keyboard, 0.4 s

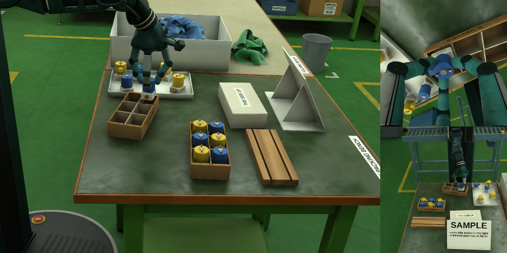R -77 490 1102, 0 100 0, -89 0 -46, 28, tips 0 -22 152, 19 11 152, -19 11 152. Base. Camera 586, 3 49 87, 100 -7 0

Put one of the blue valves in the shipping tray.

> d1 f1 w1 x15
